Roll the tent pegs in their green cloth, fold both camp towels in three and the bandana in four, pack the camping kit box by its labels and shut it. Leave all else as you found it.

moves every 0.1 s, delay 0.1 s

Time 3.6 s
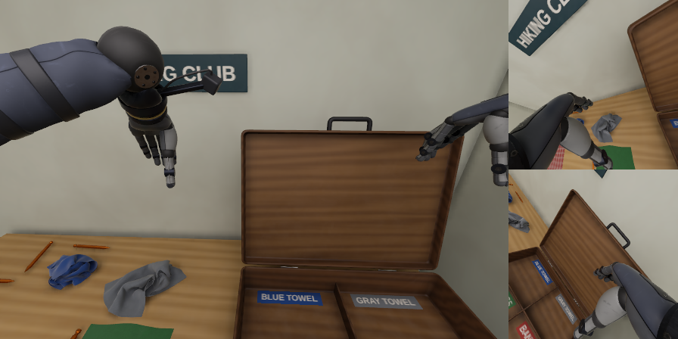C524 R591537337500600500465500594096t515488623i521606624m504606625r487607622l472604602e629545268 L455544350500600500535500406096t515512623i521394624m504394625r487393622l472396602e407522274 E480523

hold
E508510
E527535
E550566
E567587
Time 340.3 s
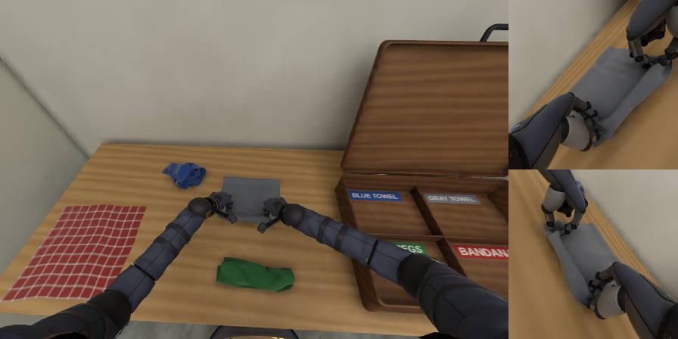C550 R514690346500600502458498590013t515533624i523562625m506561625r490541562l479539557e586618275 L469690353500600503465502407014t515468624i524438625m506438625r490459563l479460556e423629259 E500550

Rt500493500i500504500m500507500r500500502l500500503 Lt500506501i500497500r500500502l500500502
Ri501500500m500505500r500500502 L500501500
Rt500493500i500503500m500507500r500500502 Lt500506500i500498500m500497500r500500502l500500502
R501501498t500486500i500509500m500513500r500500502 L499501497t500514500i500490500m500490500r500500502
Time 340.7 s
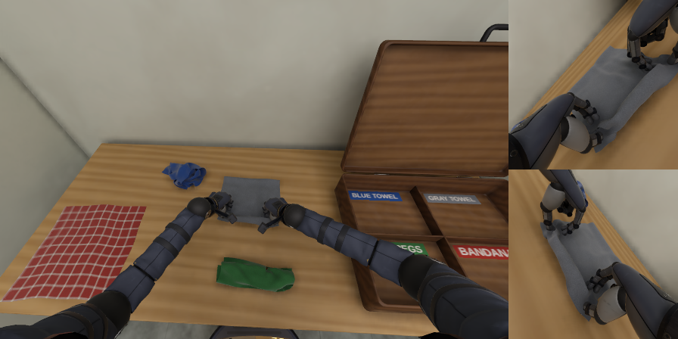C550 R514690345500600502458498591026t515526624i524566625m506568625r490541565l479539560e586618275 L469690353500600503465502407022t515472624i524435625m506435625r490459565l478460558e423629259 E500550

R502501496t500486500m500513500 L498501495t500515500i500491500
R503500494t500489500m500510500r500499501 L497501494t500513499l500501501
R502500495t500493500m500499500 L498501495t500508499
R501501497t499500500i500499500m500500501
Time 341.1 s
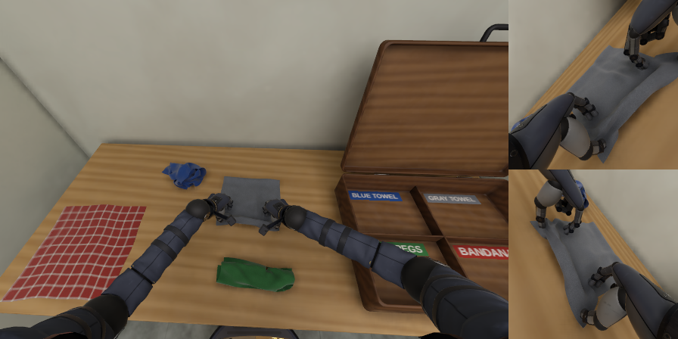C550 R515690344500600502458498591049t515513624i524574625m506580625r490540566l479539560e588618274 L468690350500600502465502406045t515486624i524426625m506426625r490459566l478461560e421629257 E500550

Rt500510500i500497500m500497500r500500499l500501499 L500500499t499500500i500501500m500501500l501500500
Rt500516499i499494499m500496499r500500497l501500497 Lt500491500i500503499m500503499r500500499l501500499
Rt501516498i499494499m500495499l501500497 Lt500485499i500506499m500505498r500500497l501500497
Rt501511498m500496499r500500498l501500498 Lt501484499i499506499m500505499r500500498l501500498
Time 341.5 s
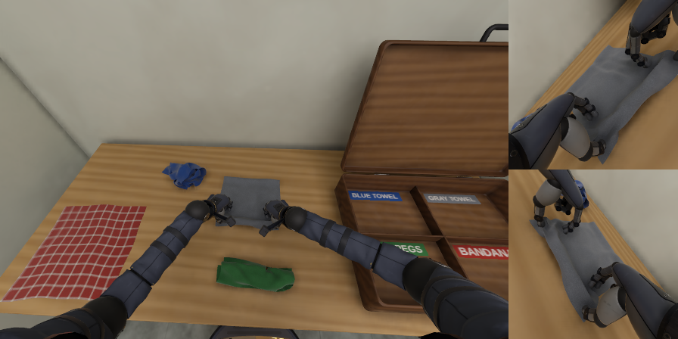C550 R516690343500600502458498591030t515527623i523569625m506576624r490540564l479539557e588618274 L468690350500600502465502406036t515480623i524429625m506429624r490460565l479461558e421630257 E500550

R501500499t500501500i500501500m500499500 L499500499t500494500i500501500m500501500l500500499
R502500497t499489502i501508501m500504501r500500502l500500501 L499500497t500507501i500492501m500493501r500500501l500500501
R502499496t499482502i501513501m500507501l500500502 L499500496t499515501i501487501m500488501r500500502l500500502
R501500496t500483502i501511501m500506501r500500502 L498500496t499515501m500490501
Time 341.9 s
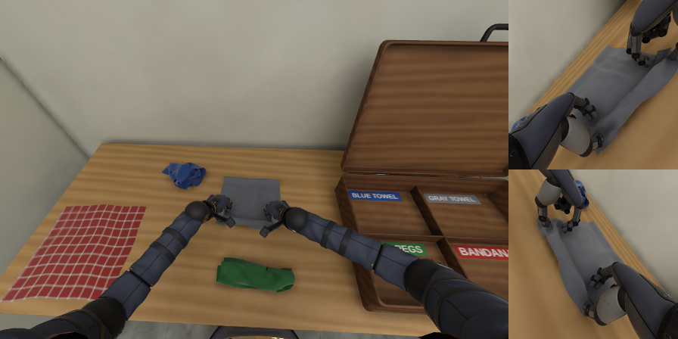C550 R516690342500600502457498590041t515521624i524576625m506578625r490540564l479539558e589618273 L468690349500600503465502407040t515480624i524424625m506424625r490460565l479461558e421630256 E500550

R501501498t500487500i500506500m500504500r500500502l500500502 Lt500512501i500494500
R501501499t499490500 Lt499508500m500498500
Lt499506500
hold
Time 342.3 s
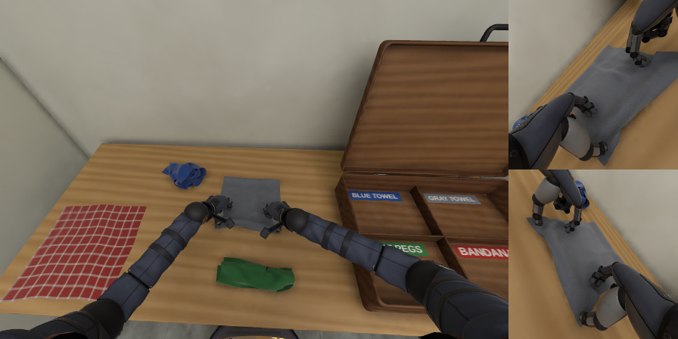C550 R516690341500600502458498591057t516509625i524581625m506582625r490540566l479539560e589618272 L468690348500600502465502406057t516490624i524418625m506418625r490460566l479461559e420630256 E500550

Rt499495499i500502500m500501500 Lt498504500i500499500m500499500
R501493500t498495499i500503500m500502500 L500493499t498505500i500498500m500497500
R501481500 L500482500i500498500
R501476506501504500500t500501500 L500477505500499500500t499499500
R502480514501511500500t501504501 L500480513500497500500t500496500
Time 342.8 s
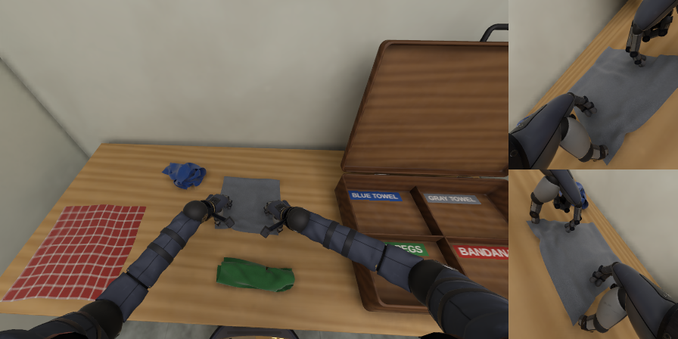C550 R517684342500600502458498591064t514505624i524584625m506584625r490540566l479539560e591617273 L467685349500600502465502406064t515495624i524416625m506416625r490460566l479461559e419629256 E500550

R503484519500516500500e490501507 L500483518500495500500
R503485521500517501500 L500485520500495500500
R504485521500516500500 L500485520500495500500
R504485520500516500500 L500485519500495500500
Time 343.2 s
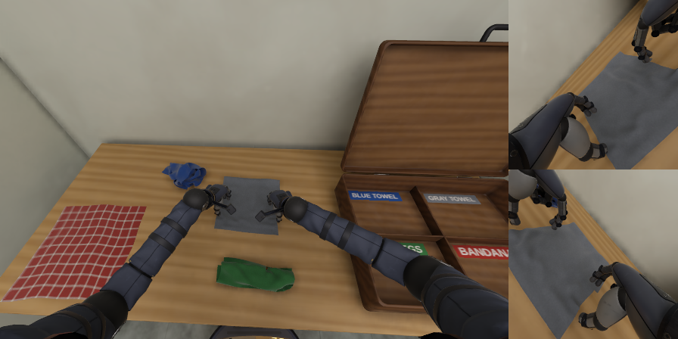C550 R518677350500600503480497598061t515509625i524584625m506584625r490540566l479539560e586618275 L467678356500600502471502404060t515491624i524416625m506415625r490460566l479461559e423628262 E500550

R503489515500512500500 L499489513
R501495506 L500495506500498500500
hold
hold
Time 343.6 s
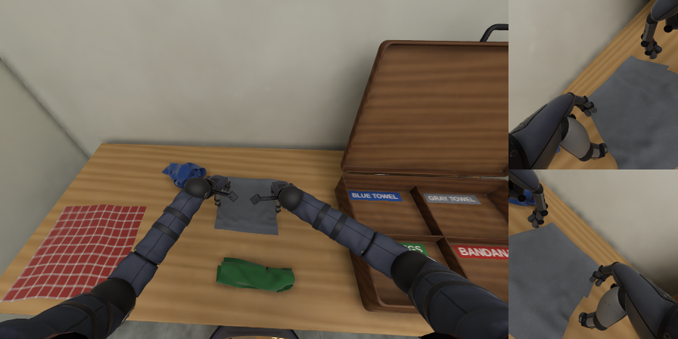C550 R519674355500600502494498600060t515509625i524584625m506584625r490540566l479539560e583618277 L467674361500600502476502403060t515491624i524416625m506415625r490460566l479461559e425628265 E500550

R500502501i500499500m500499500 L500501500i500501500m500501500
R498510507t500504500i500495500m500495500 L500510506t500495500i500505500m500505500
R495518513500501500500 L500519512500499500500
R495523516t500504500m500497500 L500523515t501500500i500501500m500501500
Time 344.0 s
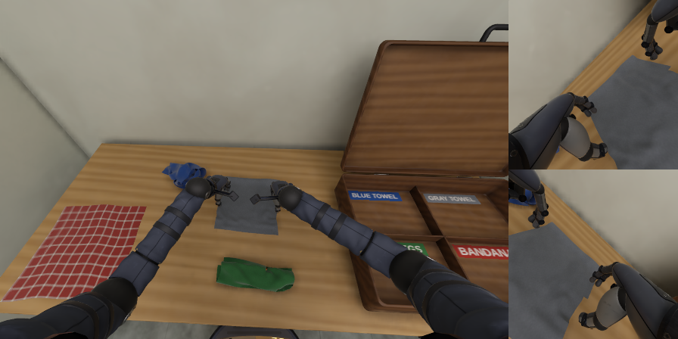C550 R518677357500600502494498600056t515511625i524581625m506581625r490540566l479539560e580619279 L467677363500600502476502403055t515489624i524419625m506418625r490460566l479461559e426627268 E500550

R495522516 L500522514501498500500t500495500i500502500m500502500r500500499e505496512
R497518509501500500500t500506500i500497500m500497500r500501498l500500498 L500518508t500498500i500501500m500501500r499500500e499496508
R499514502502500500500t500501500i500499500m500499500r500500499l500500499 L499514502502500500500t500496500i500503500m500503500e497498503
R500513498503500500500i500501500m500501500l501500500 L500512499t500501500i500499500m500501500r500500501e499500499
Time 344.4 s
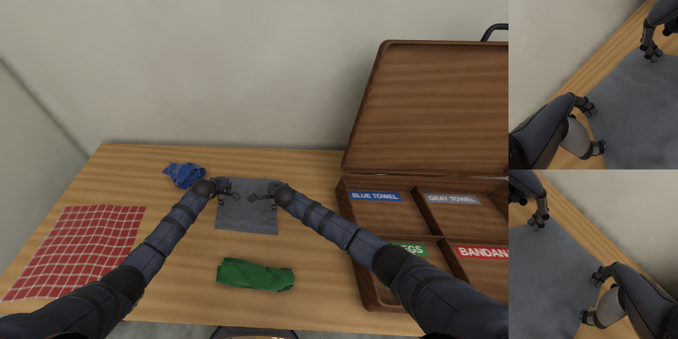C550 R517685362500600503495497600048t515516625i524578625m506578625r490540565l479539559e574619280 L467686367500600503478503402049t515485624i524421625m506421625r490460566l479461559e427626271 E500550

R500512498r500500501l500500501 L500512498502500500500t500501500i500499500m500499500
R500508499i500501500l500500501 L500508499m500499500
R500503500 L500503500
hold
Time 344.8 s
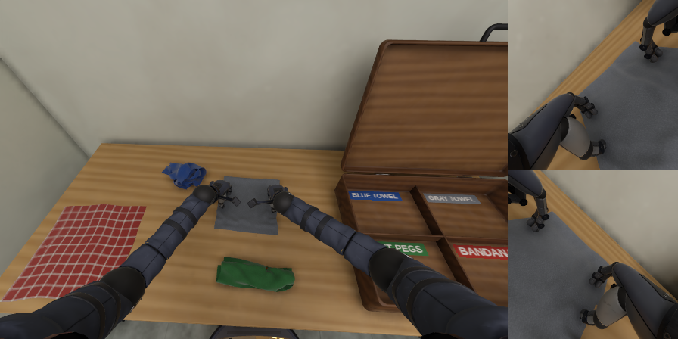C550 R517689362500600505494495600051t515514625i524579625m506580625r490540566l478539560e573620279 L467689367500600505478505403050t515486624i524421625m506421625r490460566l479461559e428626271 E500550

hold
R500501501t500505500i500496500m500496500 L500500501t500496500i500504500m500504500
R500501502i500495500m500495500 L500500502t500495500i500505500m500505500
R500501503t500505500i500495500m500495500 L500500503t500495500i500505500m500505500
Rt500505500i500496500m500496500 L500500503t500495500i500504500m500504500
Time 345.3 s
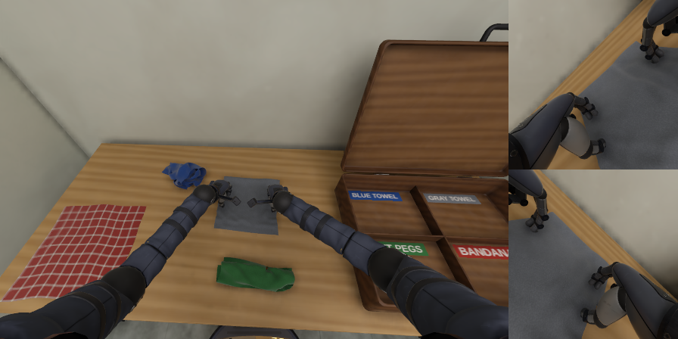C550 R517689363500600505494495600043t515517625i524575625m506575625r490540566l478539560e572620280 L467689368500600505478505403042t515482624i524425625m506425625r490460566l479461559e428626271 E500550

Rt500502500i500499500m500499500 Lt500499500i500501500m500501500
R501501501t501507499i500497500m500497500r500500499l500500499 Lt500494499i500504499m500503499r500500498l500500499
Rt500502500i500499500m500499500r500499500l501500500 Lt501488498i499506499m500506499r500500497l500500497
Rt500507499i500496499m500497499r500500499l501500499 Lt501487498i499507499m500506499r500500497l501500497
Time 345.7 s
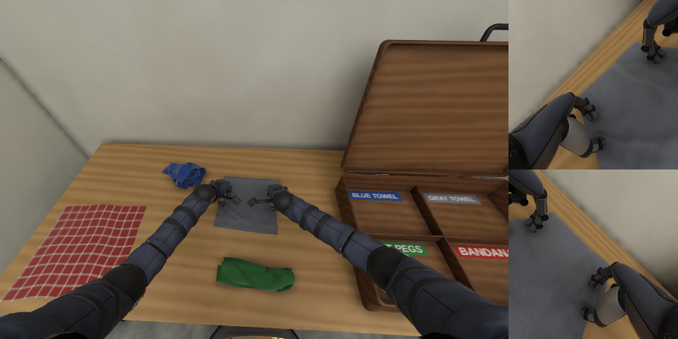C550 R517689363500600505494495600035t515522624i524572625m506572625r490540566l479539559e572620280 L467689368500600505478505403030t515475624i523430625m506430624r490460565l479461558e428626271 E500550

Rt500502500i500497500m500497500r500500501l501500500 Lt501490498i500505499m500505499r500500497
R500500501t500504500i500496500m500496500 L501500501t500493498i500505499m500505499r500500497l501499498
R500500502t500503500i500496500m500496500l500500501 L501500502i500504500m500505499r500500497l500500498
R500500502t500504500i500496500m500496500 L501500503t500497500i500503500r500500497l500500498
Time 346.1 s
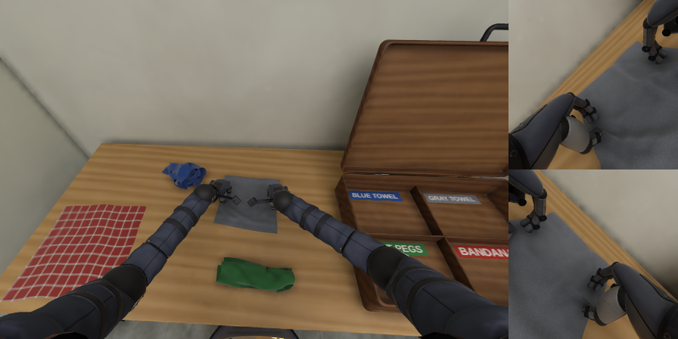C550 R517689363500600505494495600027t515525624i524567625m506568625r490540566l479539559e572620280 L468689369500600505478505403012t516464621i523437624m506437623r490460561l479460555e428625272 E500550

R500500502t500504500 Lt500498500i500503500m500502500r500500497l500500498
Rt500504499m500499500r500500499l500500499 L500500501t500497500i500503500m500502500l500499498
Rt501509498i499496499m500496499r500500497l500500498 Lt500497500i500503500m500503500r500499498l500499498
Rt501512497i499494498m500494498l501500497 Lt500497500i500503500m500503500
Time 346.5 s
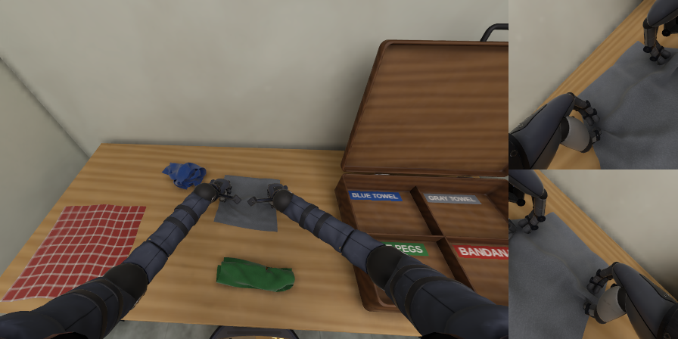C550 R517689364500600505494495600018t515531623i523564625m506564625r490540565l479539559e572620280 L468689369500600505478505403006t516461622i523441624m506440623r490460558l479460552e429625272 E500550

Rr500500497 Lt500500501i500501500r500499498l500499499
Ri500496499m500497499r500500497l501501497 Li500501500r499499499
R500500501t500503499m500498500r500500497 L501500501t500497499i500503500m500503500r499499499
R500500503i500498500r500500497l500500498 L501500502t500495499r500498499
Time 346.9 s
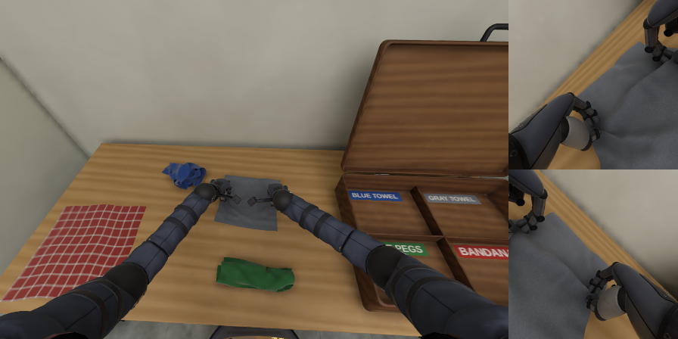C550 R517689364500600505494495600003t516540621i523558623m506559623r490540561l479540555e572620280 L468689369500600505478505403003t516461622i523443624m506442623r490458557l478459551e429625272 E500550

R500499503t500502500m500498500r500500497l500500498 L501499503i500503500m500503500
R500499503t500502500i500498500l500500498 Lt500496499i500503499m500503499
Rt500502500m500498500r500501497l500501498 L500500502t500497499
Rt500503500i500497500m500498500l500501498 L500500501t500497499i499503499m500503499l500499499
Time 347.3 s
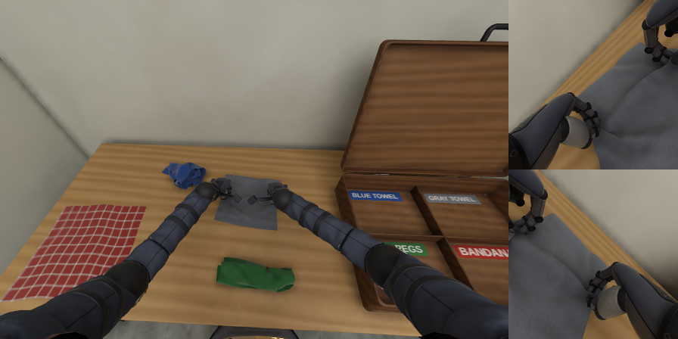C550 R517689365500600505495495600001t516541621i523557624m506557623r490540558l479540553e571620281 L468689370500600505478505403000t516457621i523446624m506446623r490457556l478459551e429625273 E500550

Lm500502500
Rt500504499i500497500m500497500r499501499l500501499 Lt500497499
Rt500505498i499496499m500497499
R500494501m500496499r500502499 L500494501t500497499
R500486503t500506498i499496499 L500486502i500502500
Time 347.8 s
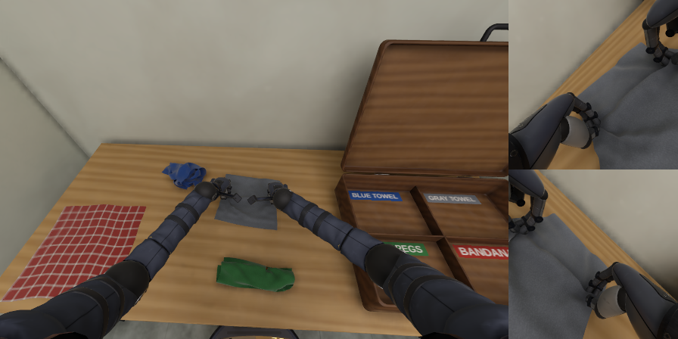C550 R517688365500600505494495600000t516541622i523556624m506556624r490542556l478541551e571619281 L468688371500600505478505403000t516456621i522447624m506447623r490457556l478458551e429625273 E500550

R500481504 L500481504m500501500
R500480503e507494506 L500480504t501496499i500503499
R501481504i500495499 L500481504t499507503i501498501m500498502r500502505l501502504
R501482504 L500482503t499504503i501502501m500501502r500503510l501503509
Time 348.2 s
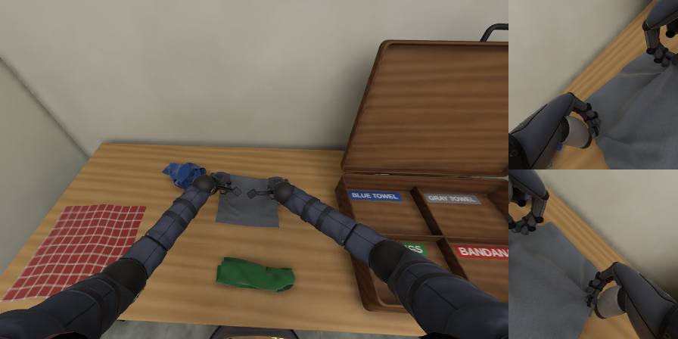C550 R517680367500600505495495600000t516541622i523556625m506555624r490543556l478541551e574617283 L468680372500600505478505403000t515457622i523446624m506447624r490458557l478458551e428624275 E500550

R500488502t500507498m500497499 L500488502t500502502m500502501
R500495501 L500495501t500497501i500504500m500504500
Ri499495498m500496499 Lt500499500i499501500m500501500
Rt501508498 Lt501494498i499503499m500503499r500500499l500500499
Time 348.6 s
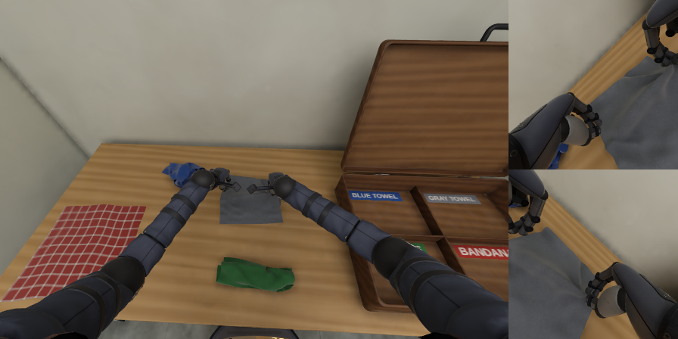C550 R517677368500600505494495600000t516541623i524555625m507555624r490543556l478541551e575617284 L468677373500600505478505403000t515459625i524449625m506448625r490460566l479461559e427623275 E500550

Lt501488496i498506498m499506497r500500497l500500497
Rm499496498 Lt501487496i499507498m499507497l501500497
Rt501508497i499494498m499495498 Lt501488496r500500497l501499497
Lr500500497l501499498
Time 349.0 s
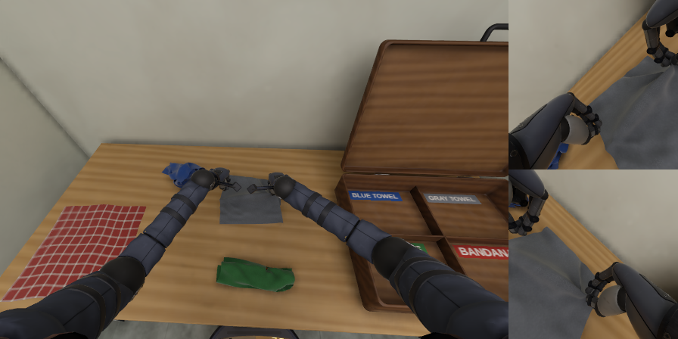C550 R517677368500600505494495600000t516542623i524555625m506555625r490543556l478541551e575617284 L468677373500600505478505403000t515457624i524450625m506450625r490460562l479460556e427623275 E500550

Lt501490496r500500497l500500498
Li498505498m500505498r500500497l500500498
Rt501509497 Ll500500498
Lr500499498l500499498
hold
Ri498494498 Lr499499499l500499499
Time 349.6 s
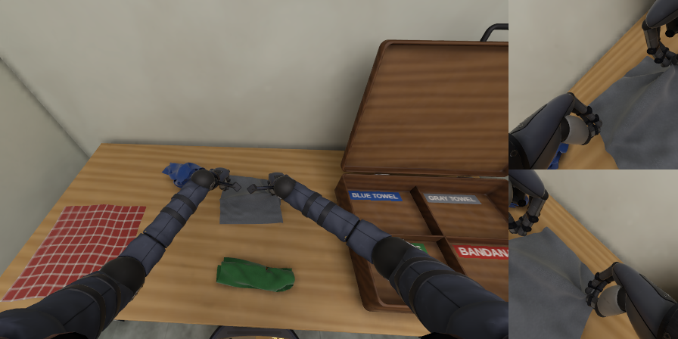C550 R517677368500600505494495600000t515542623i524555625m506554625r490543556l478541551e575617284 L468677373500600505478505403000t515457624i524450625m506450625r490459557l478459552e427623275 E500550

Lr499499499
Lr499498499
Rm500495498
Lr500499500
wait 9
L500502497t501492497i499503499m500503498
L501504495500501499500t500506500i501491501m500490500r500502502l501501502
L501505494t500524501i502475502m501474501r500501503l500501503
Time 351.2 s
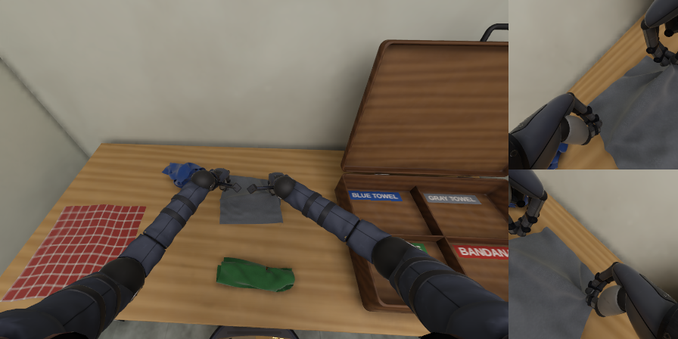C550 R517677368500600505494495600000t515542623i523555625m506554625r490543556l478541551e575617284 L468678372500600505477505403000t515458624i524448626m507448625r490458558l479459552e427624274 E500550

L501504493499501500500t500528502i502468501m501470501r500501505l501502506
L501504493499501500500t500525500i499481499m500477500l500501505
L501505494i498489498l500501504
L501508496500501500500r500500502
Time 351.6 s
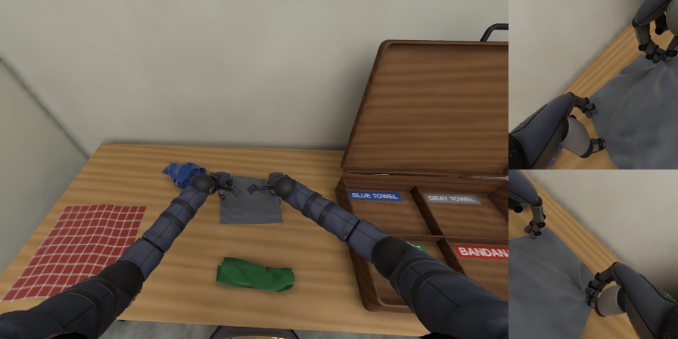C550 R517677368500600505494495600000t515542623i523555625m506554625r490543556l478541551e575617284 L469680369501600504476504403053t515487625i524420626m507417626r490459563l478461558e426625272 E500550

L500510499r500500502
L500511500r500500502
L500511500
L500511500r500501501
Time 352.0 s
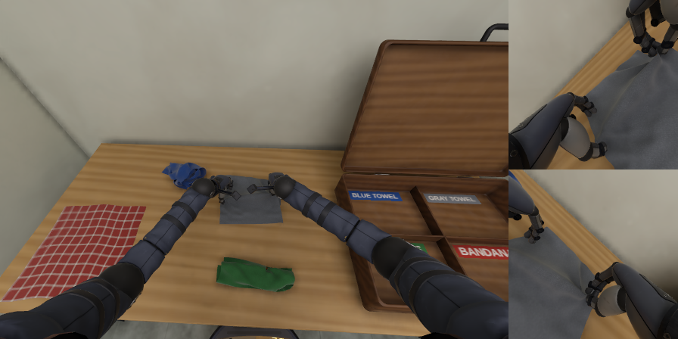C550 R517677368500600505494495600000t515542623i523555625m506554625r490543556l478541551e575617284 L469684369501600504475504403058t515490624i524417625m507416626r490459565l478461559e427625272 E500550

L500512500r500501501
L500511500
L500510499
L500506500
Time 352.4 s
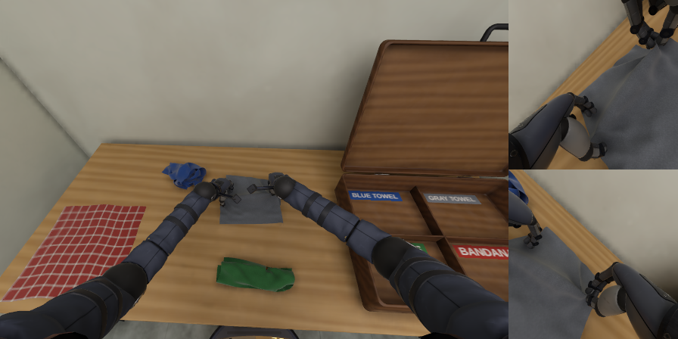C550 R517677368500600505494495600000t515542623i523555625m506554625r490543556l478541551e575617284 L469689369501600504475504403058t515490624i524417625m507416626r490460566l478461559e429625272 E500550

hold
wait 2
L500502500t500495500i500505500m500505500
L500502501
L500502502i500505500m500506500
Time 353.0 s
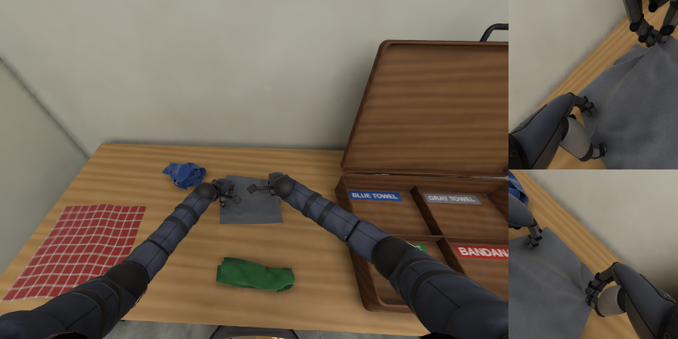C550 R517677368500600505494495600000t515542623i523555625m506554625r490543556l478541551e575617284 L469689369501600504475504403055t514489624i524419626m507419626r490460566l478461559e429625273 E500550

L500502502t501495500i500505500m500506500
hold
Lt501495500
L500502500
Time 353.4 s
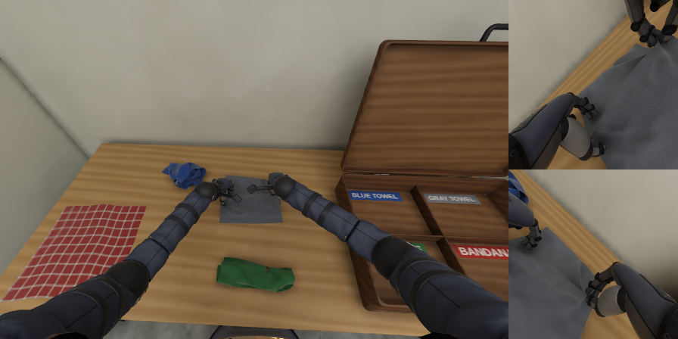C550 R517677368500600505494495600000t515542623i523555625m506554625r490543556l478541551e575617284 L469689370501600504475504403045t515486624i524425626m507426626r490460566l478461559e429625274 E500550

Lt500495500
Lt500497500i500503500m500503499
L500502501t501492499i500505499m499506498r500499498l501499498
L500502502t501487498i499508499m499508498r500500497
Lt501487498m500506499r500500497l501499497
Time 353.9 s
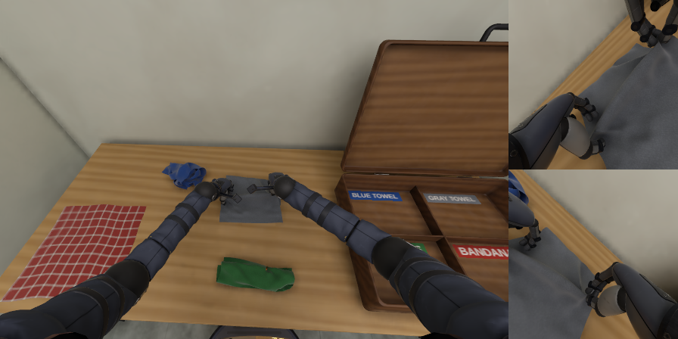C550 R517677368500600505494495600000t515542623i523555625m506554625r490543556l478541551e575617284 L469690370501600504475504403031t515477623i523430625m506432624r490459564l479460558e430625274 E500550

L501501501t501491498i500506499m500505499r500500497
Lt501494499i500505499m500505499r500500497l500500498
R500499500 Lt500496500m500504500r500500497l500500498
L500500500t500496500i500504500m500503500r500500497l500500498
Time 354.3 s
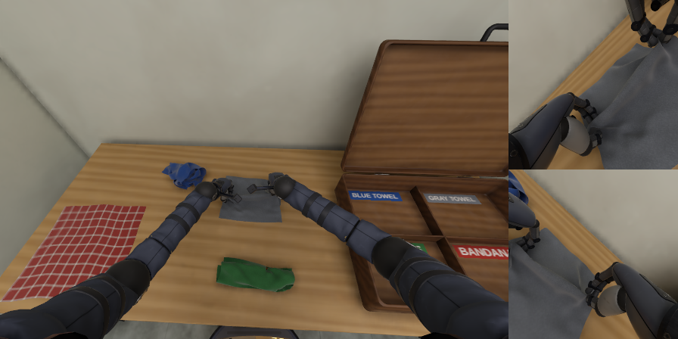C550 R517677368500600505494495600000t515542623i523555625m506554625r490543556l478541551e575617284 L469690370501600504475504403015t516468622i523437624m506438623r490460561l479460555e430625274 E500550

Lt500496500m500503500l500499498
Lt500496500i500504500m500503500r500499497l500499498
L500500501t500496500i500504500m500504500l500499498
Lt500496499i500504499m500504499l500499498
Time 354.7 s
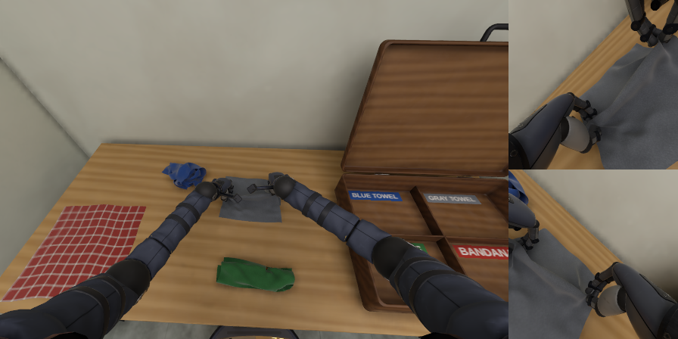C550 R517677368500600505494495600000t515542623i523555625m506554625r490543556l478541551e575616284 L469690371501600504475504403007t516463622i523441624m506442623r490459557l478459552e430624274 E500550

L500500501t500496499i499504499m500504499r500499499
L500500502i499504499m500503500
Lr499498499
Lt500496499m500503500
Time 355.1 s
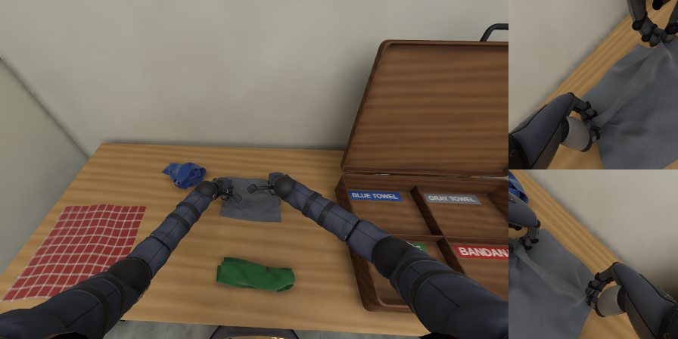C550 R517677368500600505494495600000t515542623i523555625m506554625r490543556l478541551e575616284 L469690371501600504475504403002t516462622i522445623m506445623r490457556l478458551e430624275 E500550

Li500503500
Lt500495499m500503499
hold
Lt500494498i500503499m500504499
Lt500493498i500504499
hold
hold
Lt500492498i499504499m499504499
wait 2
Lt500491497i499505498m500505498
L500498500
L500490501500499500500
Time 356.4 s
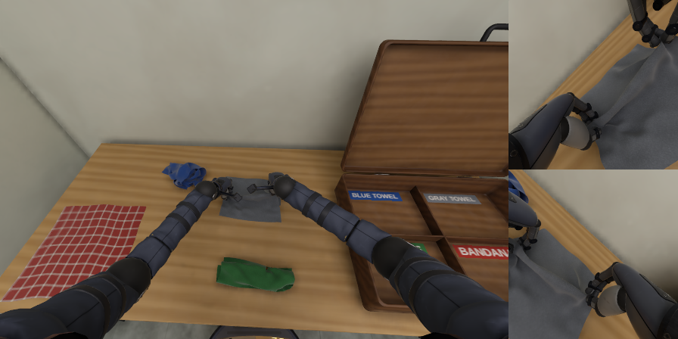C550 R517677368500600505494495600000t515542623i523555625m506554625r490543556l478541551e575617284 L469690371501600504475504403001t516462623i523446625m506447624r490457556l478458551e430624275 E500550

L499482502
L499479502500499500500
L500480502
L500480503501499500500
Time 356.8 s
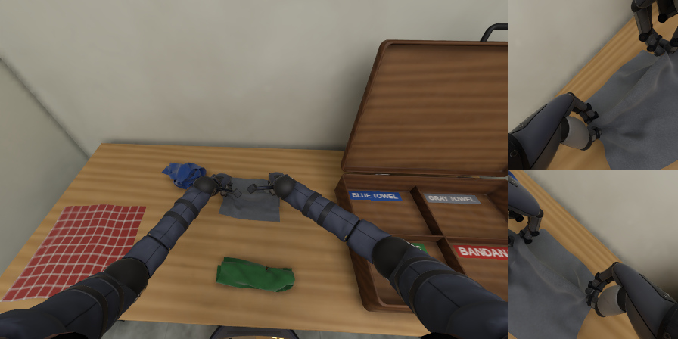C550 R517677368500600505494495600000t515542623i523555625m506554625r490543556l478541551e575617284 L469682372501600504477505403001t516462623i523446624m506447625r490457556l478458551e428624275 E500550

L500483503
L500491501500499500500
hold
hold
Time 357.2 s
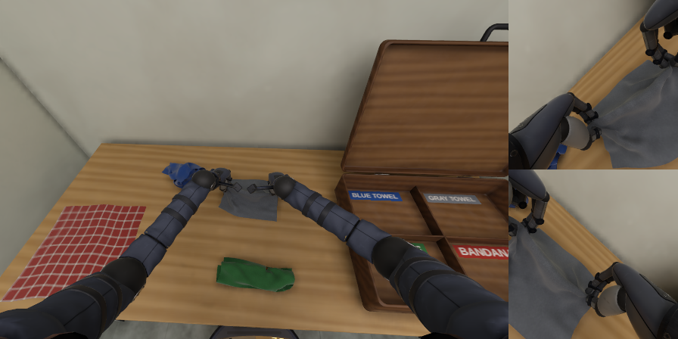C550 R517677368500600505494495600000t515542623i523555625m506554625r490543556l478541551e575617284 L469677373501600505478505403001t516462623i523446624m506447625r490457556l478458551e428624275 E500550

hold
R501495505 L500496504
R501489509 L500492508
R501486511 L500490511
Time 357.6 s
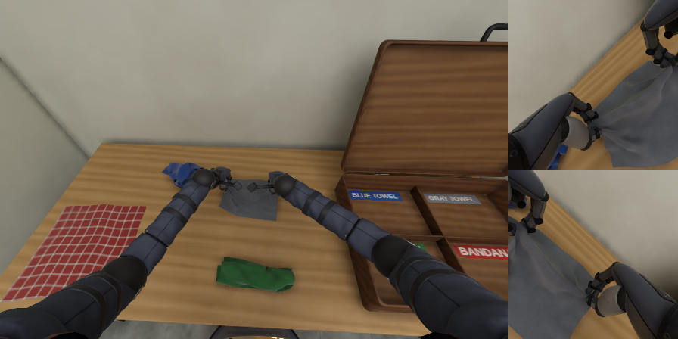C550 R517674370500600505494495600000t515542623i523555625m506554625r490543556l478541551e575615286 L469675375501600505478505403001t516462623i523446624m506447625r490457556l478458551e428623276 E500550

R501487511500501500500 L500491510
R501487512 L500490510500501500500
R500487511 L500490510
R501487511500500501500 L500491509
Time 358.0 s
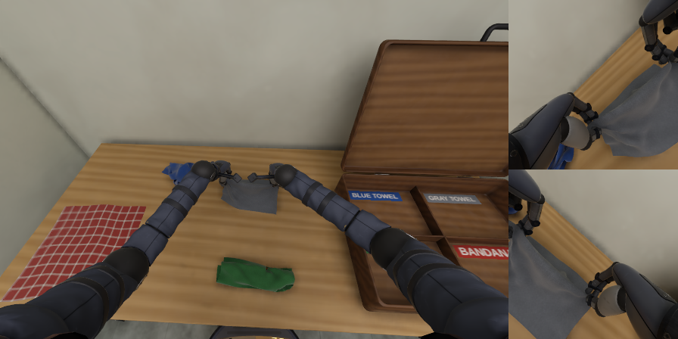C550 R517669375500600505495495600000t515542623i523555625m506554625r490543556l478541551e574613289 L469671379500600505477505403001t516462623i523446624m506447625r490457556l478458551e429620280 E500550

R502487511 L501490510
R502487514 L501490514
R501487517 L502490517
R502488519 L502490519
